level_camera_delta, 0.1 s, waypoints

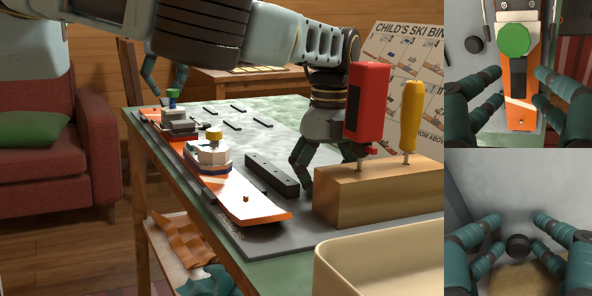R 168 297 736, 0 100 0, 100 0 8, 33, tips 19 -25 131, 19 24 131, -19 24 131, -19 -23 131. L -134 209 1142, 6 100 4, -95 7 -30, 34, tips 18 25 131, 19 -25 131, -19 -25 131, -19 24 131. Base. Camera 1140, 0 30 95, 100 0 0

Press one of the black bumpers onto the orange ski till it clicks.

R498500500500500500492t500504500i500495500m500495500r500504500 L499501500499500499501t500499499i500500500m500500500r500499500 B500500500
